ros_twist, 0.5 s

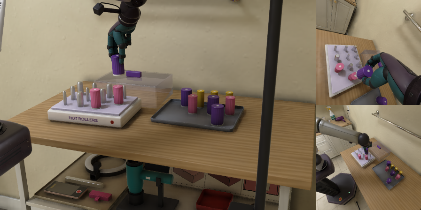R 498 -196 200, 0 0 -100, 70 72 0, 31, tips 15 24 124, 24 71 125, 6 69 125, -10 43 56, -22 42 51. Base. Camera -653 -699 488, 90 29 -34, 30 -95 -2

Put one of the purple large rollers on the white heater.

twist: {linear: {x: -0.010, y: 0.075, z: -0.073}, angular: {x: 0.01, y: 0.00, z: -0.01}}
gripper: {position: 0.016}
thumb: {thumb_x: -0.001, thumb_y: -0.002, thumb_z: 0.001}
index: {index_x: 0.000, index_y: 0.000, index_z: 0.000}
middle: {middle_x: -0.002, middle_y: 0.002, middle_z: 0.000}
ring: {ring_x: 0.000, ring_y: 0.000, ring_z: 0.000}
little: {little_x: 0.000, little_y: 0.000, little_z: 0.000}
cmd_vel: {linear: {x: 0.000, y: 0.000}, angular: {z: 0.000}}
